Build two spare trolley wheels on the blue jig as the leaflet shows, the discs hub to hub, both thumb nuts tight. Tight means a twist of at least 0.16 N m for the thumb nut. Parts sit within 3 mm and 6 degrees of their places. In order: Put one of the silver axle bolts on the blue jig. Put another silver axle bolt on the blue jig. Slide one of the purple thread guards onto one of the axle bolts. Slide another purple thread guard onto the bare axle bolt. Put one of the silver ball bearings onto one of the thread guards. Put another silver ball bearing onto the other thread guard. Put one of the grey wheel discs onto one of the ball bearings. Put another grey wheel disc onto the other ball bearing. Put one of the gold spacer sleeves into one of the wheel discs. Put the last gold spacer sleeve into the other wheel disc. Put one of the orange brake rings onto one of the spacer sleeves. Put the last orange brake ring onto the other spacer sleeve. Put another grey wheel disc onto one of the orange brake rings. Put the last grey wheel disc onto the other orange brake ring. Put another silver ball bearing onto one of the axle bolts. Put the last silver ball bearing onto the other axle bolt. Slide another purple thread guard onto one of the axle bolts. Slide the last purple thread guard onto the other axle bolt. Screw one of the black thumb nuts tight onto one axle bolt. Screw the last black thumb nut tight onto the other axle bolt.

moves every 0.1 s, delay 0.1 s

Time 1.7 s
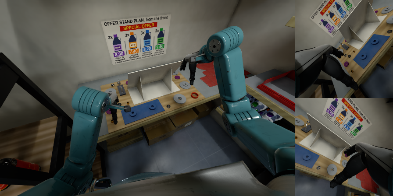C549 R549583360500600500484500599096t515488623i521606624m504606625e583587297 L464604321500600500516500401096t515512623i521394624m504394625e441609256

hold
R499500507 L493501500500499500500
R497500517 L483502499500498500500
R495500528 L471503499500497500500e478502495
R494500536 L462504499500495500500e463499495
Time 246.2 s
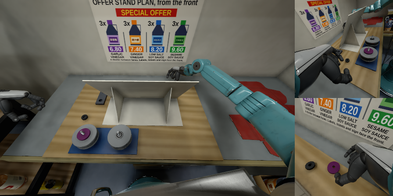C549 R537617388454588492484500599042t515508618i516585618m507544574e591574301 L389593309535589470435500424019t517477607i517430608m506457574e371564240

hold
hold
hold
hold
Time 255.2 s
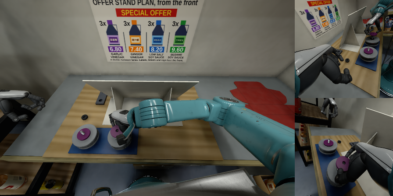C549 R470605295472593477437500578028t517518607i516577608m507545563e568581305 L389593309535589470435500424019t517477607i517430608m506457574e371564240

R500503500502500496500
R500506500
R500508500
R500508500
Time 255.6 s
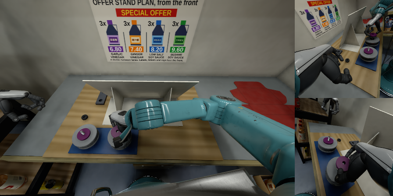C549 R470606295476595479437501578028t517518607i516577608m507545563e566580305 L389593309535589470435500424019t517477607i517430608m506457574e371564240

R500505500
hold
hold
R500507500
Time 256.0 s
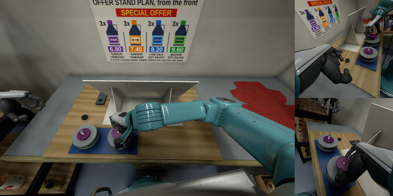C549 R470608295476595479437501578028t517518607i516577608m507545563e567581304 L389593309535589470435500424019t517477607i517430608m506457574e371564240

R500515500t499507498i501492498
R500516500t500502499i501497499
R500511500t500499500i500501500
R500506500t500499500
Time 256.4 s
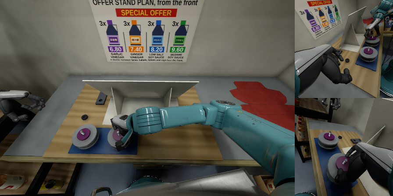C549 R470613295476595479437501578029t517517608i516577607m507545563e568584303 L389593309535589470435500424019t517477607i517430608m506457574e371564240

Rt500498501i499502502
R500501500t499497503i499502504
R500499500t498494507i499504507m500500502
R500497500t497494507i499505508m500499506
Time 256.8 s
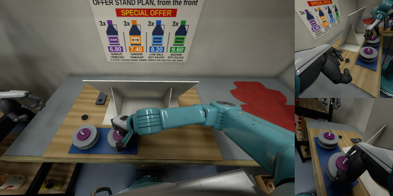C549 R470614296475595479437501578033t517515609i516579610m507545563e568584302 L389593309535589470435500424019t517477607i517430608m506457574e371564240

R500497500t497494505i500506506m500498507
R501495500t496495502i500505504m500499507
R501490500i500504502m500500506e499492505
R502481502t500500499i500502500e499488508
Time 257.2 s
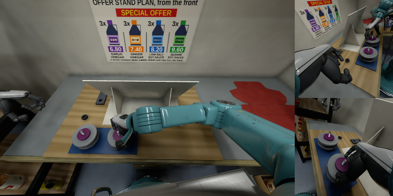C549 R470611295476595479437501578041t513509615i515585617m507543571e568583303 L389593309535589470435500424019t517477607i517430608m506457574e371564240

R505476504t502502498i500498497
R510480508i500497497
R512488509
R508494506t501501500i500499499
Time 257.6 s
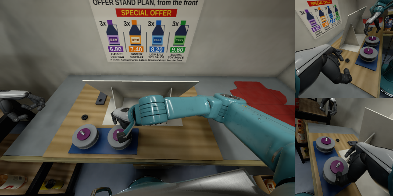C549 R473603298475595479437501578038t515510613i515583615m507544574e569579306 L389593309535589470435500424019t517477607i517430608m506457574e371564240

hold
hold
hold
hold
Rt500498503i500503504m499500505
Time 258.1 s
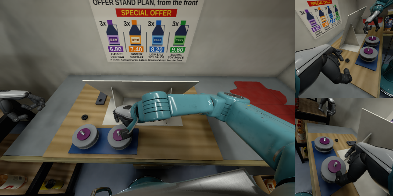C549 R475602299476595479437501578037t515511613i515583614m507544574e571577306 L389593309535589470435500424019t517477607i517430608m506457574e371564240

Rt503491508i502511509m499502521
Rt500484510i505518510m498522542
Rt500481507i505515506m500555545
Rt498486502i506510501m500554529
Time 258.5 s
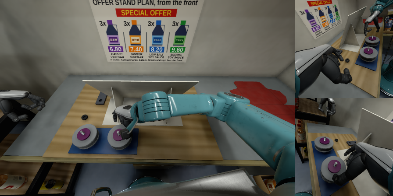C549 R475602299476595479437501578062t517499623i518599624m505553607e571577306 L389593309535589470435500424019t517477607i517430608m506457574e371564240

Rt500494499i505505499m502542509
Rt499497499m501519500
hold
hold
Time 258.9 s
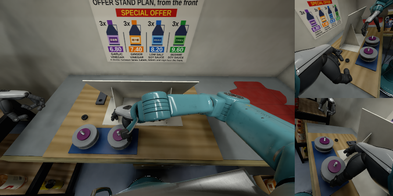C549 R475602299476595479437501578096t515489623i524606624m506605625e571577306 L389593309535589470435500424019t517477607i517430608m506457574e371564240

Rt500499500
R501498500t500503501i500497501m500497500
R507489500501498499500
R513477500502496498500t500506501i500493501
R519464501502494498500i500496501m501500500
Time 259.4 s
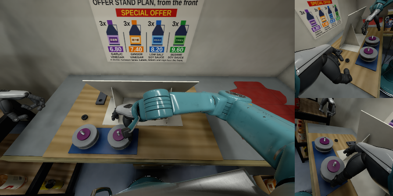C549 R477599299477595479436501577096t515490624i524604625m506604625e572576307 L389593309535589470435500424019t517477607i517430608m506457574e371564240

R522455501503493497500t500506501i500496501m500498500
R521450502503493497500t500503500i500497500m500498500
R519449504503493496500t500506500i500495500m500492500e509460512
R518449507503492496500m500490500
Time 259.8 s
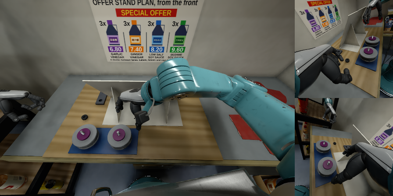C549 R485580300482597481429500570088t515496624i524597626m506602625e576565311 L389593309535589470435500424019t517477607i517430608m506457574e371564240

R517450510503492497500t500505500i500496500m500493500
R519453516503493497500t500505500i500495500m500495500
R521457523504493497500t500506500i500493500m500495500
R526466530504492497500t500505500i500496500m500495500
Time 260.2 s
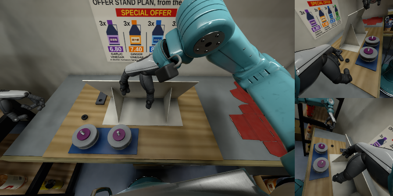C549 R494559305489598485422500562075t515503624i524592625m506593625e580549314 L389592309535589470435500424019t517477607i517430608m506457574e371564240

R530476535503492497500t500505500i500495500m500493500
R534488537503493498500t500505500i500495500
R537497537504493498500t500505500i500493500m500495500
R539505536505493498500t500504500m500495500
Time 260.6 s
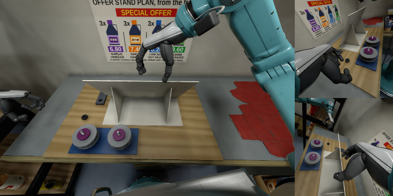C549 R507551320493599489415500553062t515509624i524585625m506585625e589545311 L389593309535589470435500424019t517477607i517430608m506457574e371564240

R539510535505493497500t500504500i500495500m500495500
R539515533504493497500t500504500i500496500m500495500
R539518532504493498500t500501500i500499500m500499500
R539521531505493498500t500506500i500497500m500497500
